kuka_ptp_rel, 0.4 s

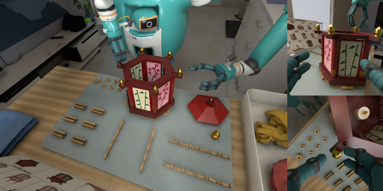R joints 110 46 -76 118 102 -84 45, 354 -25 1012, 3 2 -100, 65 76 4, 30, tips 0 -24 145, 12 23 146, -12 23 147. L joints 86 97 -147 115 -131 -73 -89, 302 296 935, 50 -86 0, -86 -50 0, 89, tips 0 54 145, 12 -53 146, -12 -53 147. Torso joints 467. Base. Camera 796 265 1340, -62 -27 -74, -33 94 -7

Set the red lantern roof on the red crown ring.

R: PTP_REL {A1 -0.60, A2 10.76, A3 3.74, A4 6.69, A5 4.08, A6 -2.50, A7 -3.30}
L: PTP_REL {A1 0.05, A2 0.04, A3 0.00, A4 0.08, A5 0.00, A6 0.10, A7 -0.02}
L: GRIP(89.5)
